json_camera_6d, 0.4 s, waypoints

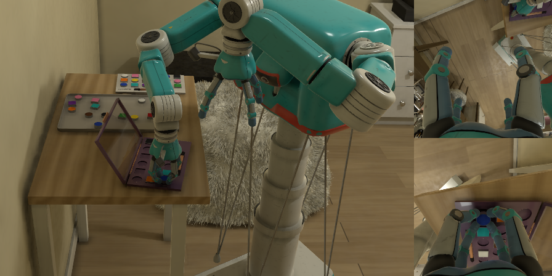R -115 107 1524, -6 85 52, -63 -43 64, 22, tips 0 -17 123, 18 0 123, 0 19 123, -18 0 123. L 52 -68 1182, -6 85 52, -54 -47 70, 126, tips 0 73 123, 73 0 123, 0 -73 123, -73 0 123. Base. Camera 911, 6 -85 -52
{"right": {"position": [-0.115, 0.107, 1.524], "rotation": [-0.770, 0.291, -0.567, -0.635, -0.431, 0.641], "gripper": 0.022, "thumb": [0.000, -0.017, 0.123], "index": [0.018, 0.000, 0.123], "middle": [0.000, 0.019, 0.123], "ring": [-0.018, 0.000, 0.123]}, "left": {"position": [0.052, -0.068, 1.182], "rotation": [-0.840, 0.239, -0.487, -0.539, -0.466, 0.702], "gripper": 0.126, "thumb": [0.000, 0.073, 0.123], "index": [0.073, 0.000, 0.123], "middle": [0.000, -0.073, 0.123], "ring": [-0.073, 0.000, 0.123]}, "base": [0.000, 0.000, 0.000]}

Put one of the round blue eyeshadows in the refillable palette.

{"right": {"position": [-0.115, 0.108, 1.523], "rotation": [-0.771, 0.290, -0.567, -0.634, -0.431, 0.642], "gripper": 0.023, "thumb": [0.000, -0.018, 0.123], "index": [0.019, 0.000, 0.123], "middle": [0.000, 0.020, 0.123], "ring": [-0.019, 0.000, 0.123]}, "left": {"position": [0.052, -0.068, 1.182], "rotation": [-0.840, 0.238, -0.488, -0.540, -0.465, 0.702], "gripper": 0.126, "thumb": [0.000, 0.073, 0.123], "index": [0.073, 0.000, 0.123], "middle": [0.000, -0.073, 0.123], "ring": [-0.073, 0.000, 0.123]}, "base": [0.000, 0.000, 0.000]}
